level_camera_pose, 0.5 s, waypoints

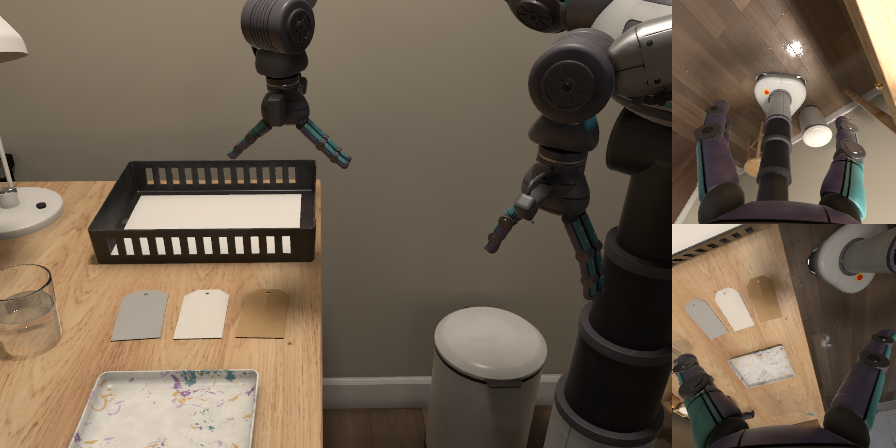R -56 334 731, 4 100 0, 98 -4 -19, 83, tips 0 -72 80, 8 70 83, -8 70 83. L 184 319 489, 0 100 0, -72 0 69, 83, tips 0 50 96, 8 -49 97, -8 -49 97. Camera 558, 0 49 87, 100 0 0
R486584433504600500598496481083t500500500i500500500m500500500 L546580372500600500428500569083t500500500i500500500m500500500

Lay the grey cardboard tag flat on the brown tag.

R471582430505600500600495504083t500499499i500502497m500502497
